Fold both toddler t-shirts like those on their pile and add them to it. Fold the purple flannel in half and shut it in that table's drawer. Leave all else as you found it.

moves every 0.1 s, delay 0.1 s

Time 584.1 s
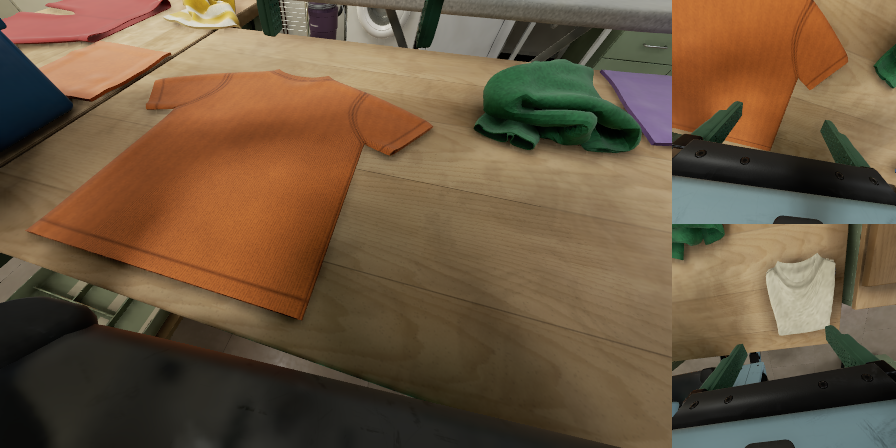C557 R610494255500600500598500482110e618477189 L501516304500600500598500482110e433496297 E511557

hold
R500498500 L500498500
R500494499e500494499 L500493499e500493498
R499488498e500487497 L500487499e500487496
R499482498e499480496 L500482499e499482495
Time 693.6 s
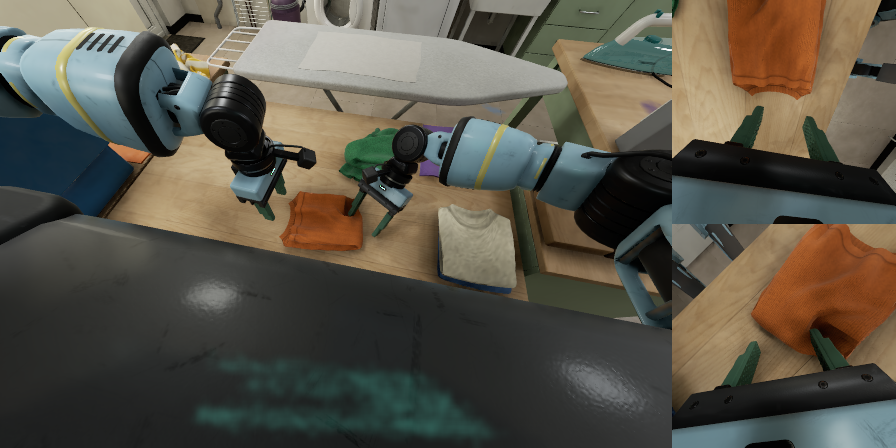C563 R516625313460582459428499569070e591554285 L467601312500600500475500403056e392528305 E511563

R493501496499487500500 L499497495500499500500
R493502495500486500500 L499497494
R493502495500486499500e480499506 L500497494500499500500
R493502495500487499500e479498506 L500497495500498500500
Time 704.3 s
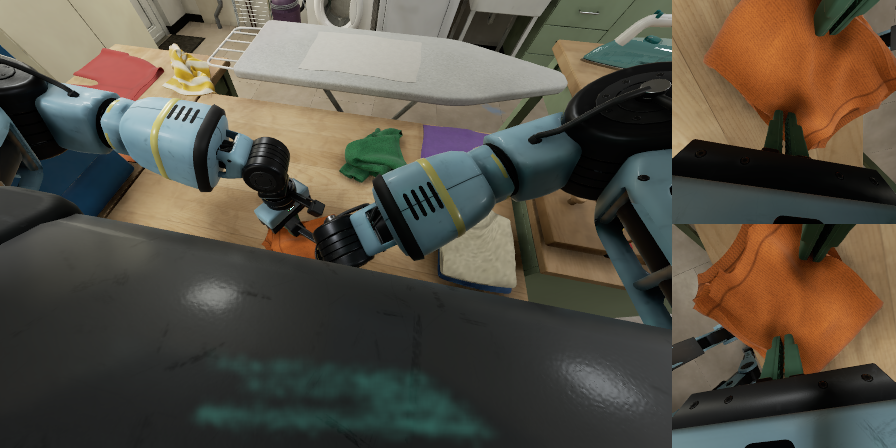C563 R493626288482597517532489594004e569538293 L474626308506599492439498421006e399542309 E512563

R517505502499486499500 L507502491499486500500
R516505502499487499500e512492497 L506502491499487500500
R515504502500487499500e510492497 L505502491500487500500
R515504502500487499500e510494497 L505501490500487500500
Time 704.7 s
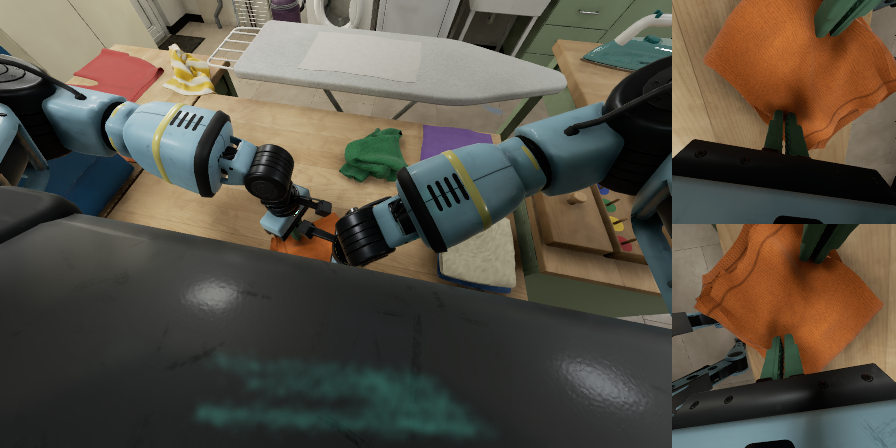C563 R499626289479597513512489599004e576534292 L476626305508599493455498411006e401543310 E511563

R514504502500487499500e509493498 L505501489499487500500
R514504502500488499500 L506502489499487500500
R513503501499488499500 L506502489500487500500
R513504501500487499500 L505501489500487500500
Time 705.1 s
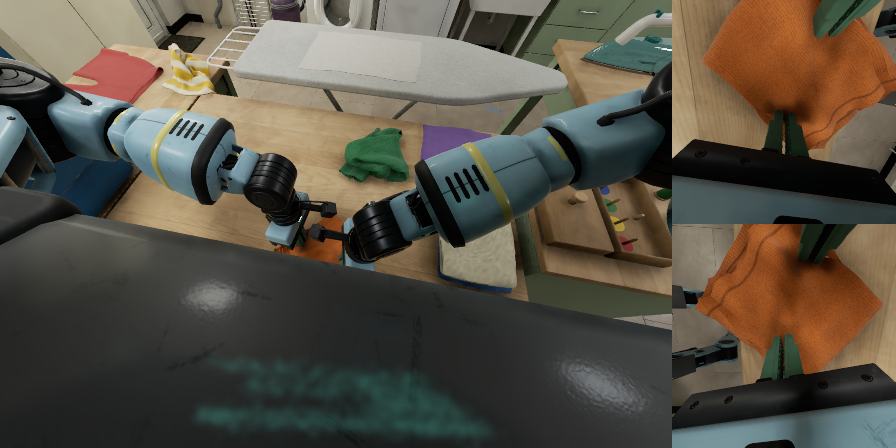C563 R504625289477597509493489599004e580530291 L479625301509599495473497404006e401544310 E511563

R512504502500487499500 L505501488499487500500
R511503501500488499500 L505501488499488500500
R511503501500488499500 L505502488500488500500
R511503500499487499500 L506502488500487500500
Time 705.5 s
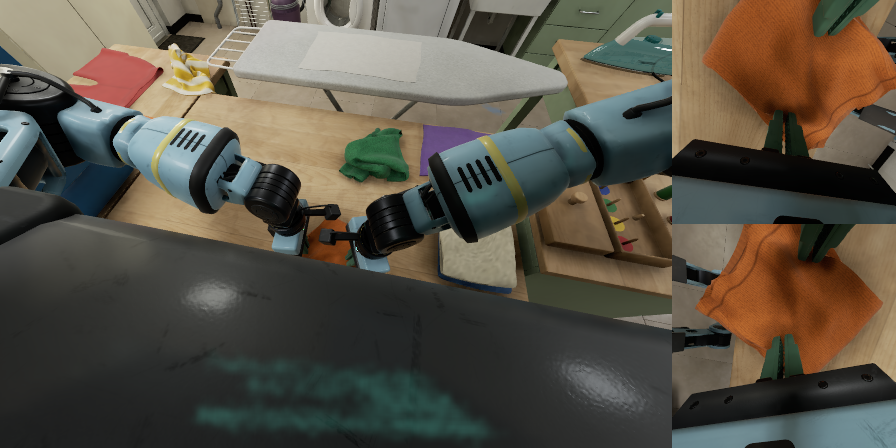C563 R508625289476597505475489596004e583527289 L481625296510599497492497400006e403547310 E511563

R510503500499487499500 L507501487500486500500
R510503500500486499500 L507501485499486500500
R510503500500485499500e507502498 L507501484499486500500e511507502
R510503499500486500500e512508497 L508501484500486500500e513507503
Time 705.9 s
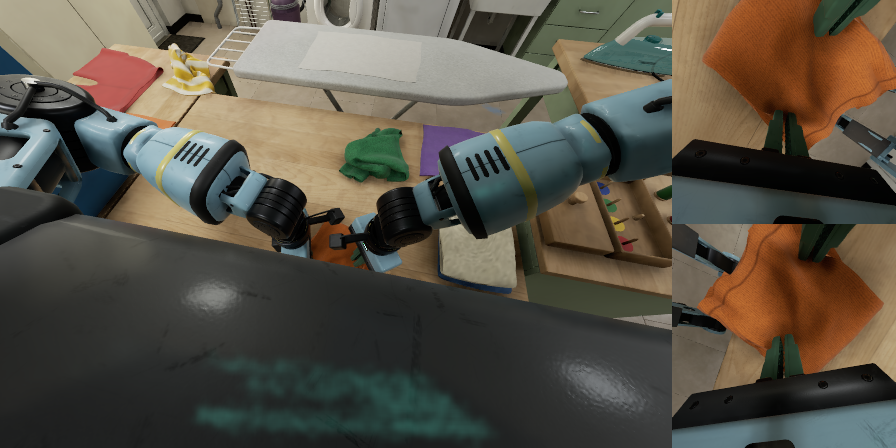C563 R512625289476597500456489589005e586525288 L484625290510599499512497401006e406550311 E511563

R510504499500486500500e511507497 L509502484500486500500e514509503
R509504499500486499500 L509502485499487500500
R508504499499488499500 L508502486499488500500
R507504499499489499500 L507502488500489500500
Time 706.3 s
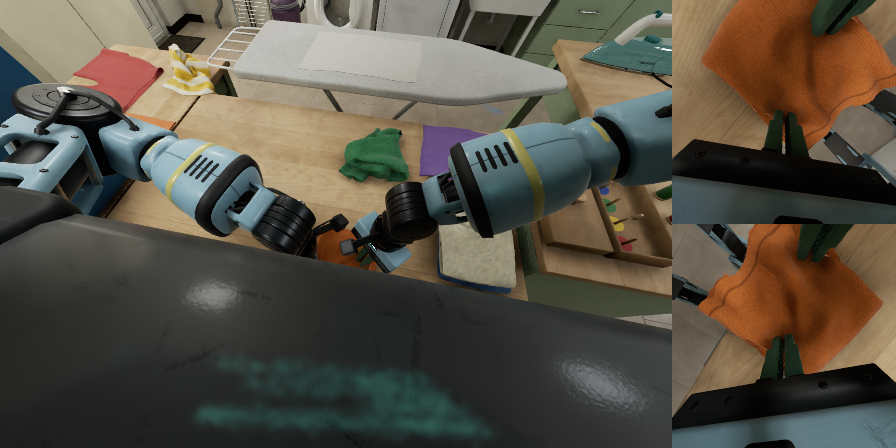C563 R515625289476597495439489578005e589526287 L487626284511599501532497405006e411553312 E511563

R506504499500491499500 L506502490500491500500
R504504499500495499500 L503502494499494500500
hold
hold
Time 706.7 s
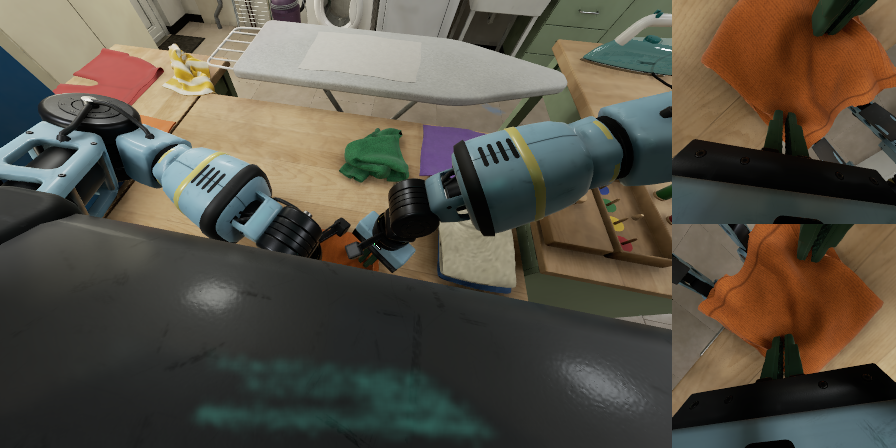C563 R516626289477597493431489571005e590527287 L489626281511599502542497409006e415557313 E511563

hold
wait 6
R502494500500500499540 L500492499500500501540
R502485500500501499540 L500482499500501501540
R500483500499506500540 L500482499500504499540
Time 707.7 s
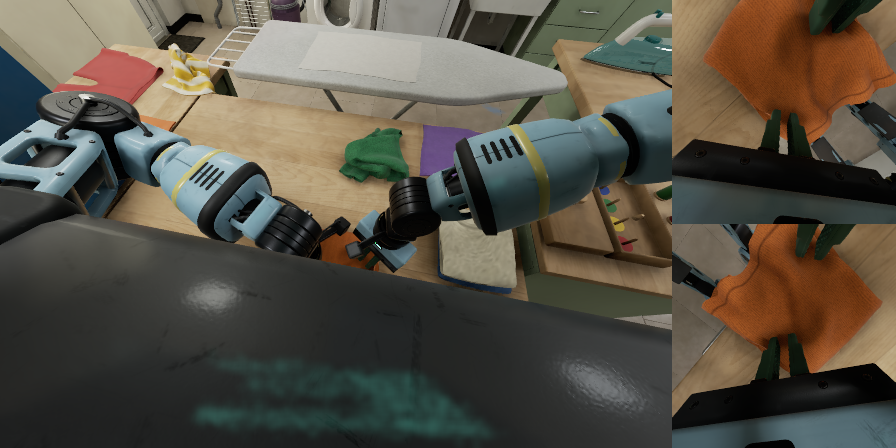C563 R517623289478597493431490572020e591526286 L489623281510599502542498409019e415556313 E511563

R500486499498512500540e504489496 L500488500500508498540
R500490499498515500528e502490497 L499491502500510498530
R501492500498517500500e503491497 L499492503501511499500
R502493498498518500500 L499493504501512499500
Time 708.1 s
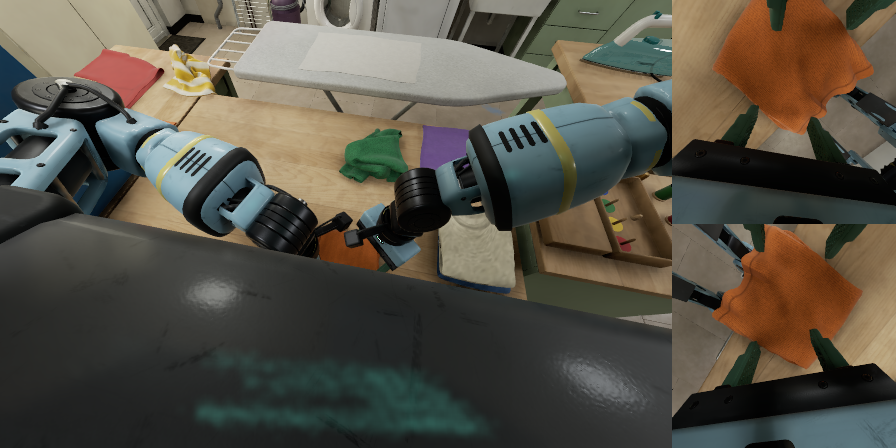C563 R517618289476597494445491583070e592521285 L489618281513599501531497405070e413551313 E511563

R503491498498519500500 L499492504501512498500
R504494497498519500500 L498494505501512497500
R504495497498518500500 L498495505500512498500
R503495497498518500500 L498495505500512498500
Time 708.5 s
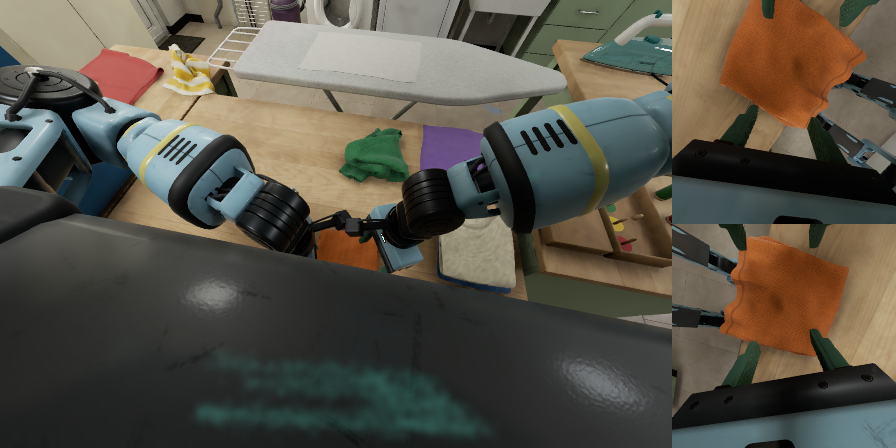C563 R518615288475597499471494595070e595519283 L488615283516599500512498401070e410548313 E511563

R503496498498518500500e504494497 L499495506501512498500
R504496498498517500500 L498496506501511498500
R504497498498516500500 L498497506501510498500
R503498497498514500500 L497498505500509499500
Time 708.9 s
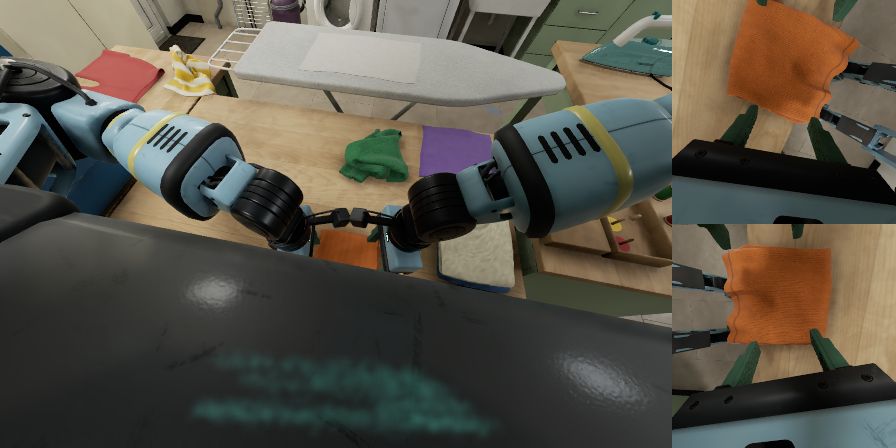C563 R520614287475597502497497600070e597518282 L487614286518598498495499400070e406545312 E511563

R503498497498513500500 L498498506500508499500
R503499498499512499500 L498498505501507499500
R503499498499510500500 L498499504501507499500
R502499498499505500500
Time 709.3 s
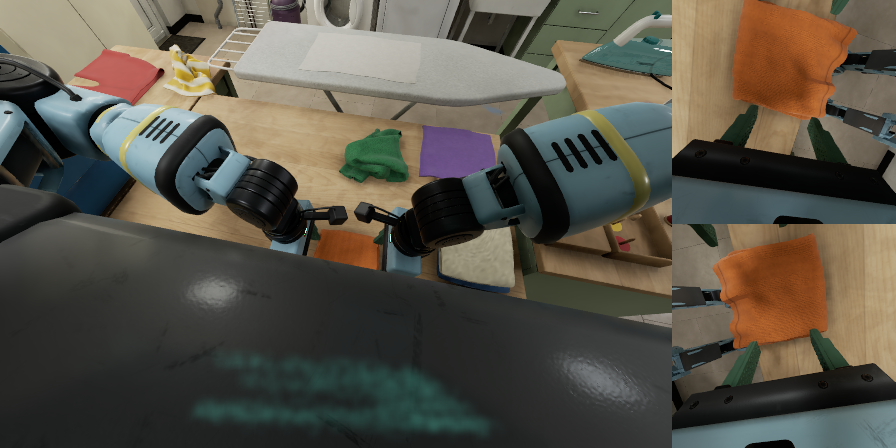C563 R521613286477597505516499599070e599518281 L486613288520598497483500401070e403544311 E511563

hold
hold
hold
B497500500
B489501500
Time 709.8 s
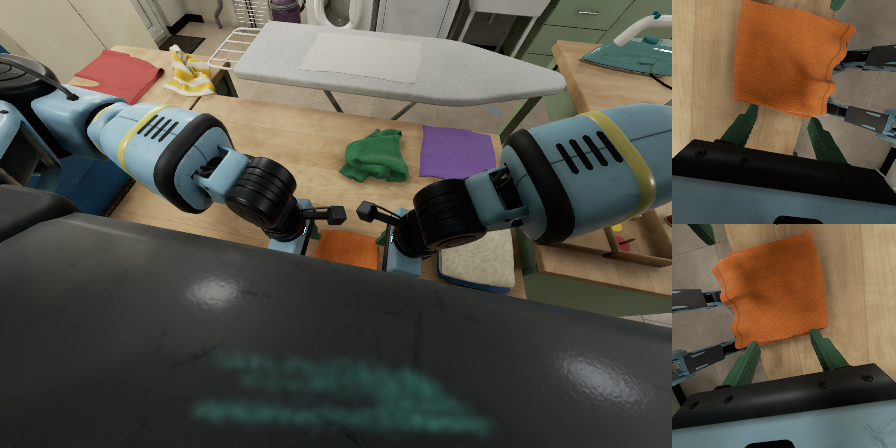C563 R522613286477597505519500598070e599518281 L486613289520598496481500402070e402544311 E511563

B477502500
B465502500
B454502500
B446503499
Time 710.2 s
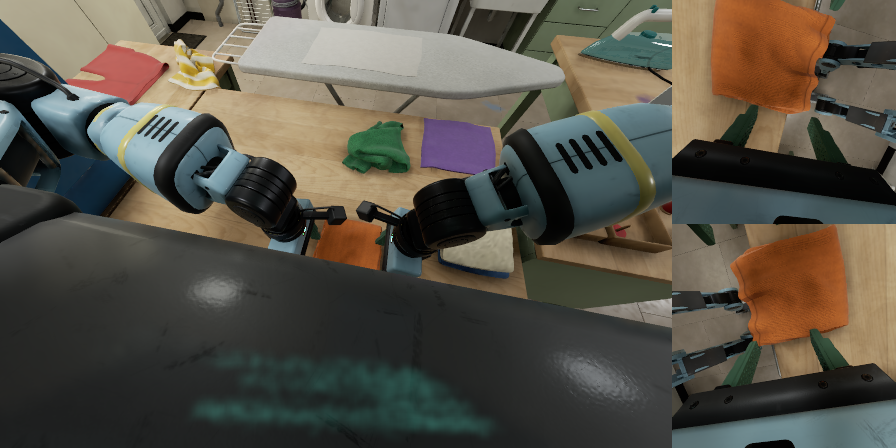C563 R522613286477597505519500598070e600518283 L486613288520598496481500402070e403544312 E511563

B440504499
R499500500 B437504500
B436504500
B437504499
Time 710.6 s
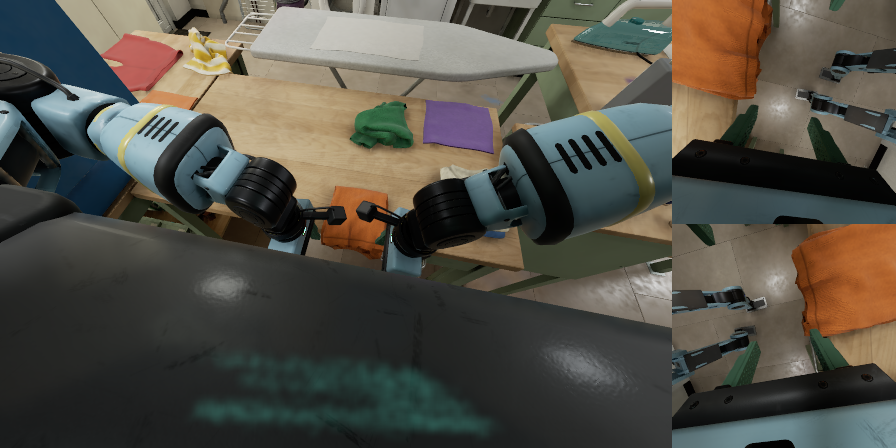C563 R522613286477597505519500598070e600518285 L486613289520598496481500402070e403544314 E511563

B440504499
B446504500
B454503500
B463502500
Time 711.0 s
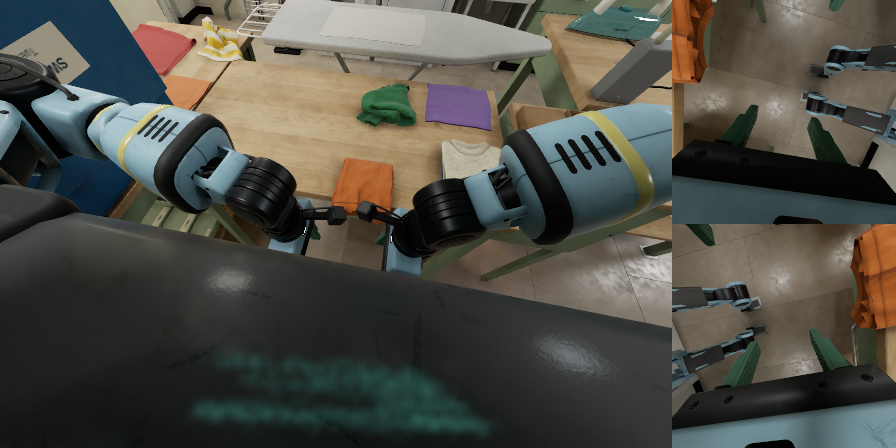C563 R522613286477597505519499598070e600518284 L486613289520598496481500402070e403544314 E511563

B475501500
B487501500
hold
hold
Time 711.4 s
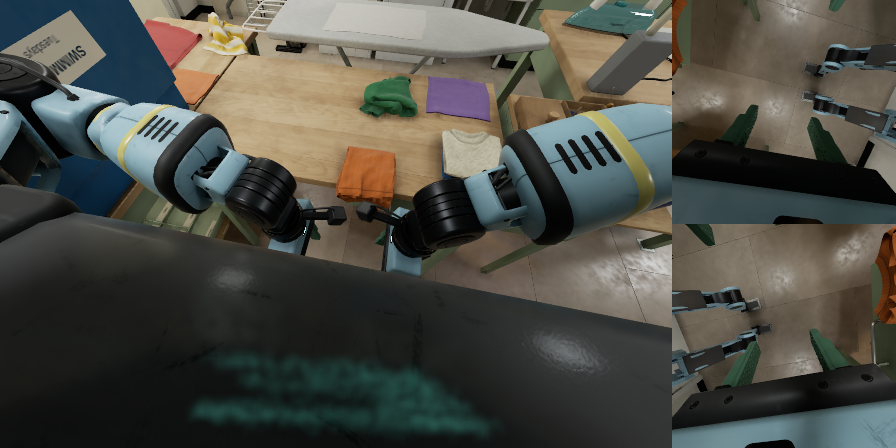C563 R521613286477597505519499598070e599518282 L486613289520598496481500402070e403544311 E511563

hold
hold
hold
hold
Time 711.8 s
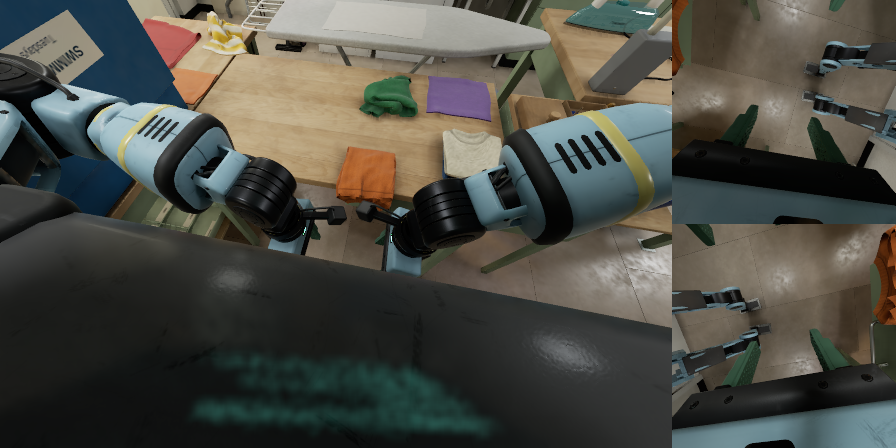C563 R521613286477597505519500598070e599518281 L486613288520598496481500402070e402544310 E511563

hold
R501502503504500500500 L502501503504500498500
R503503505509500499500 L504502507508501497500
R505504506512499499500 L505504509511501496500
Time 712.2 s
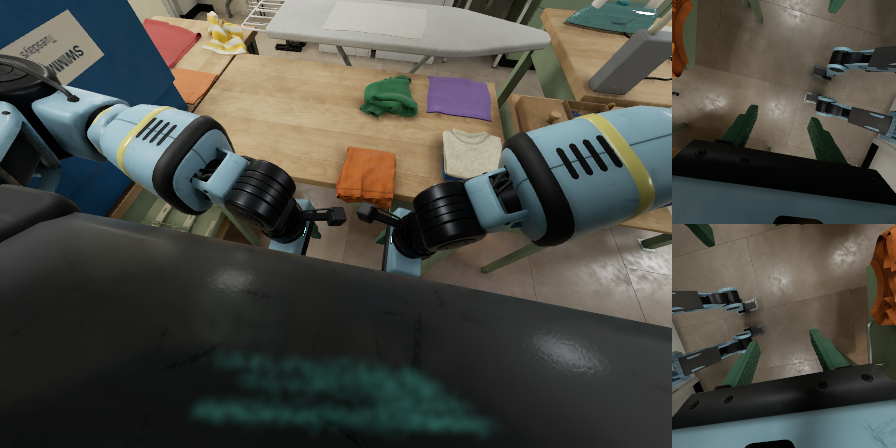C563 R522613287477597509519495598070e599518281 L487613289522598500481504402070e402544310 E511563

R506505508513499499500 L505505511513501495500
R506505511514499499500 L506505513514501495500
R505504513516499499500 L506505515515501494500
R506505513517499499500 L507506516516501494500
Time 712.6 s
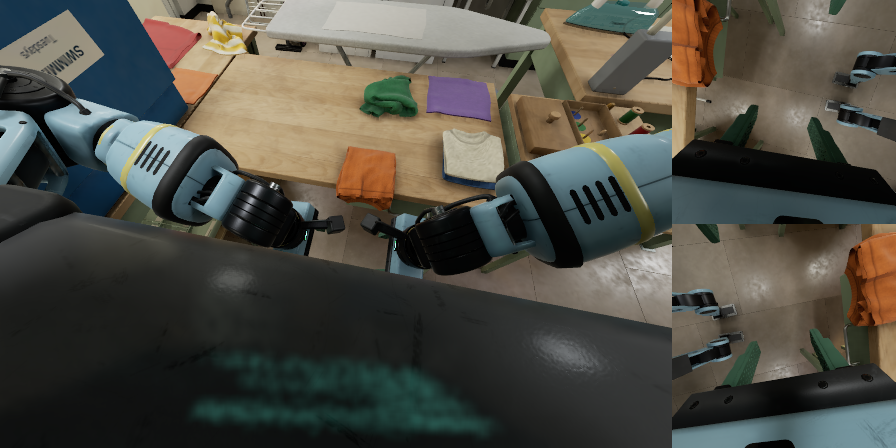C563 R524615291478593528517475595070e601522281 L489615295528594518480525405070e403547310 E511563

R506506514518499499500 L508506517516501493500
R506507515518499499500 L508506518517501493500
R506506515518499499500 L507505518517501493500e501514497
R505505516519499499500e508534495 L508505518517501493500
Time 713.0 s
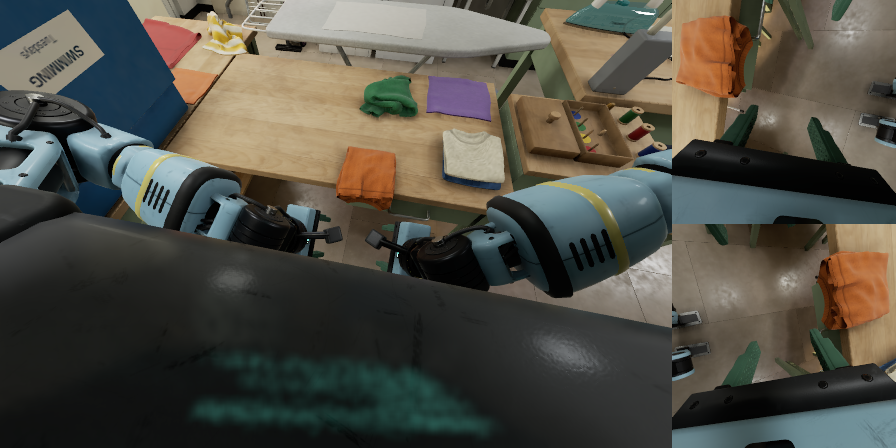C563 R527618297479583551515451586070e603532281 L492618302538584540482549415070e402553309 E511563

R504506516518499499500e510540492 L508506518517501494500
R504506516517500498500e509538491 L507506518516501494500
R504505516517500498500e506536490 L505505517516501495500
R502504517518500498500e505534490 L505505519517500496500
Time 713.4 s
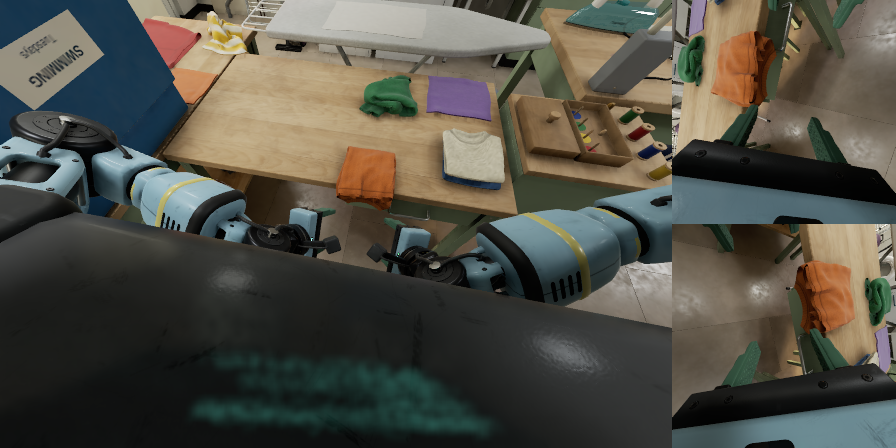C563 R528621304480567571513430570070e607547278 L495621310545568558486570430070e403560308 E511563

R503505518518500497500e502533490 L505506519518500496500
R503504520518500496500e501531489 L507504520518500496500
R502505521518500496500e500530489 L506504521518500496500
R503505520517500497500e499527489 L506504520517500496500
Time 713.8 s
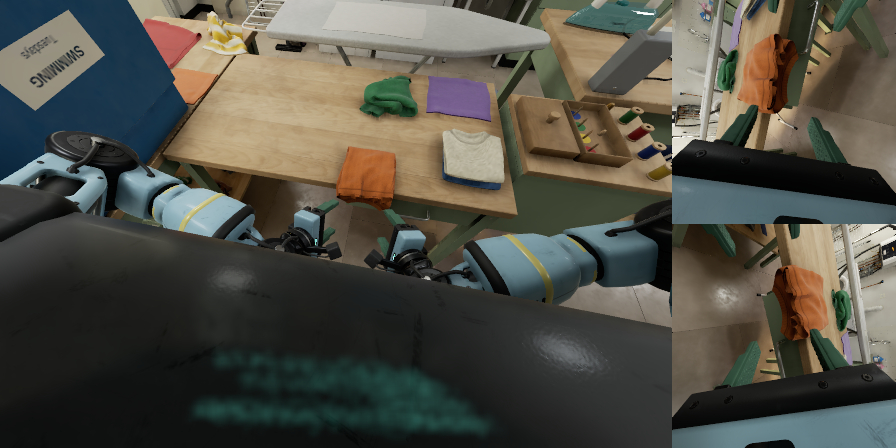C563 R530623312482547586509413549070e608561274 L498623319549548573490586450070e405567306 E511563

R503505518516500497500e497520493 L504504518515500497500
R502504516514500498500e495514497 L503503515513500498500
R501503512511499498500e496514496 L502503511511500498500
R501502507506500498500e499510496 L501502506507500498500
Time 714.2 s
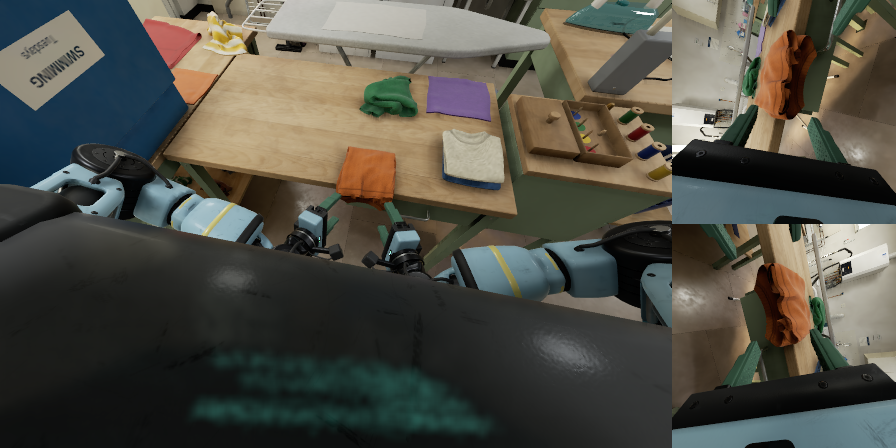C563 R531625320484527595506404529070e606570271 L500625326550528582494595470070e408572305 E511563

R501500502502500499500
R499499500
L500500500
hold
hold
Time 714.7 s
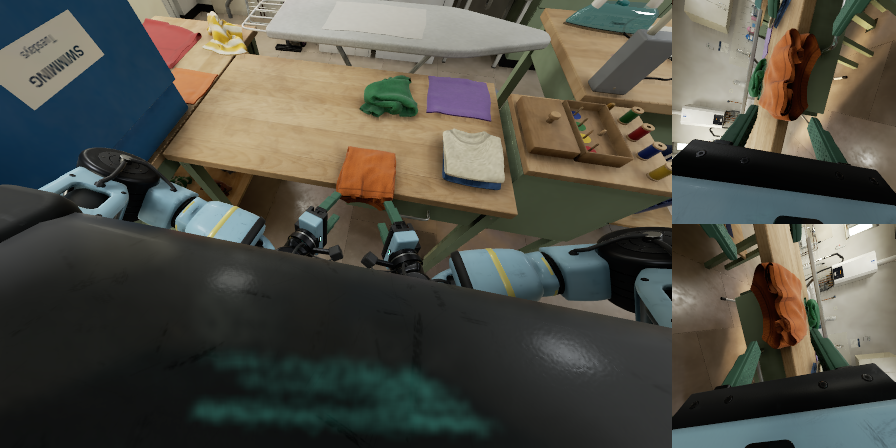C563 R531625321484524596504403525070e606573270 L500625327551524583495597474070e409574304 E511563

hold
L500500501
hold
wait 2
R504502503501500500514 L500502504501500500514
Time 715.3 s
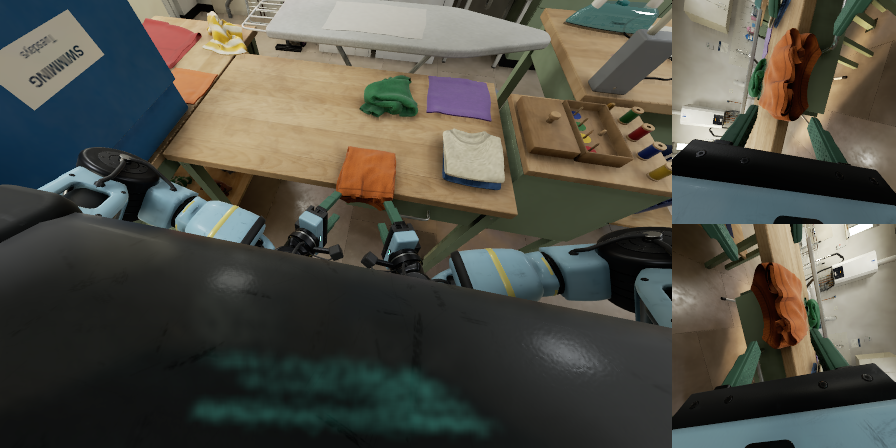C563 R531625321484524596504403525070e606572270 L500625327551525583495597474070e409574304 E511563

R508503506502500500500 L500504508502500500500
R510505509502500500500 L500506511503500500500
R509506511503500500500 L500506513503500499500
R509506512503500499500e503505495 L500506513503500499500
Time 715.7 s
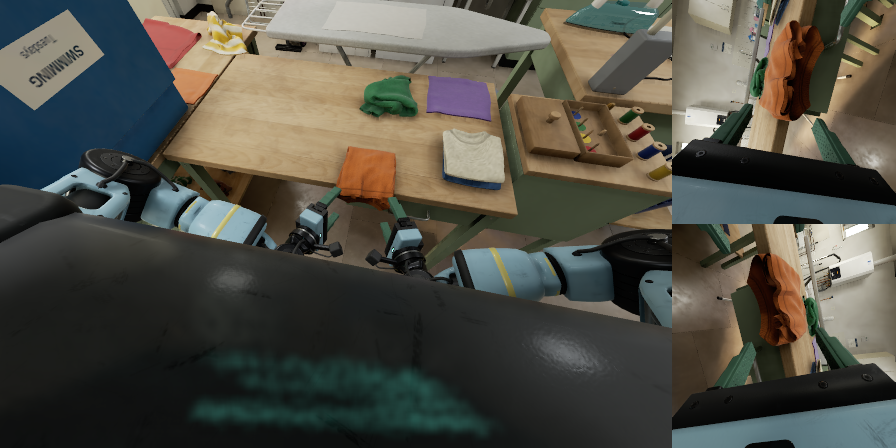C563 R534626324484522596504403522084e607572269 L500627331550522584495597478084e409574304 E511563

R508505511503500499500e504507492 L499505513503500499500
R506504511e502506494 L500504512
R502502511502500500500e498502499 L502502511501500500500
R500502511 L503502511
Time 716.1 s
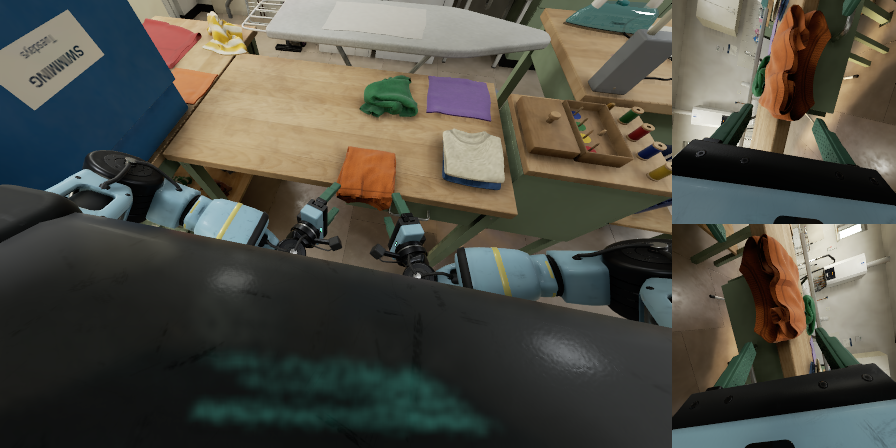C563 R537628329484518597504402519084e608575267 L500629336551518584497598481084e410575304 E511563

R500501511 L505502511501500500500
R500501512 L506502510
R500500512 L506501509
R500501511501500499500 L505501509
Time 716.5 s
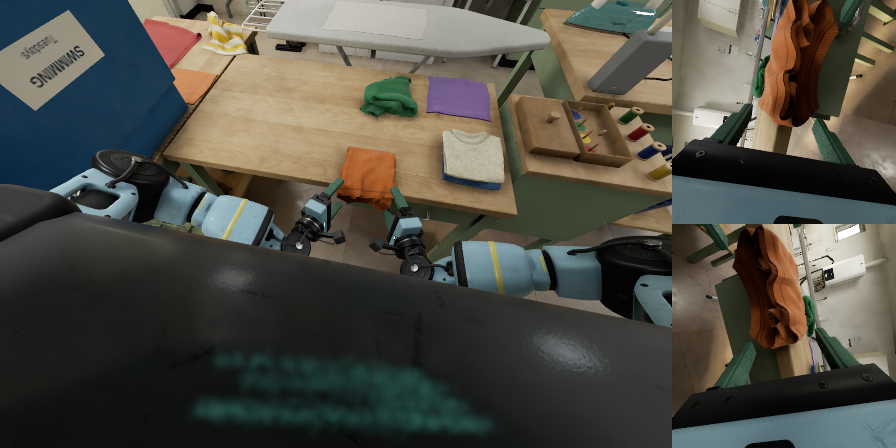C563 R537629334484517597504402518084e607575268 L502630341551517584497598482084e412575305 E511563

R499501509 L505501508
R499501507 L505500507501500500500
R499500506 L505500505
hold
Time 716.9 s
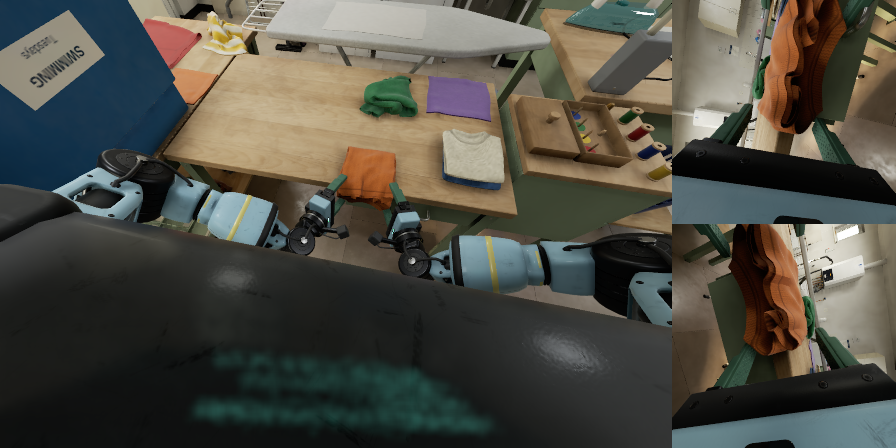C563 R536629338484516597503401517084e605575269 L504630344551516585497598483084e414575305 E511563

R500500501
hold
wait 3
R500499500500500500493 L500498500500500500493
R499497499 L500496499e500496503
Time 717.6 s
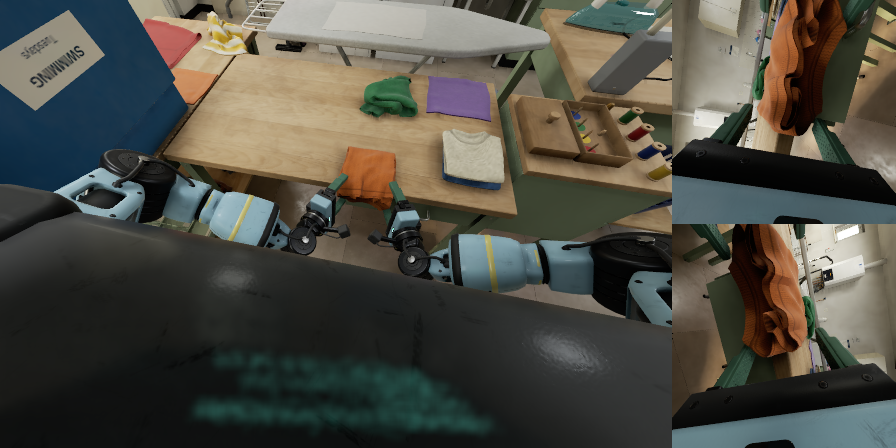C563 R536629338484516597503401517084e605575269 L505630345551516585497598483084e415576305 E511563

R499496499500500500493 L500496499500500500493
R500497499 L500497499
R500498500500500500493 L499498499500500500493
R500499500
